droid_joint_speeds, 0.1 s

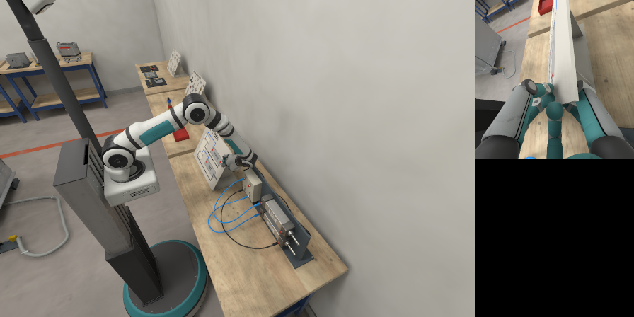R joints 8 60 89 48 69 22, 563 105 194, -25 73 -63, 34 -55 -77, 14, tips 0 -16 146, 16 -5 147, 6 5 138, 12 -17 93, -5 -4 137. Torso joints 920. Base. Camera 197 -819 1090, 33 68 -65, 90 -43 1

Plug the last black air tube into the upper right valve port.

[-0.11, -0.04, 0.10, 0.10, -0.08, 0.00, 0.92, 0.000, 0.000, 0.000, 0.000, 0.000, 0.000, 0.000, 0.000, 0.000, 0.000, 0.000, 0.000, 0.000, 0.000, 0.000, 0.000, 0.000, 0.000, 0.00]
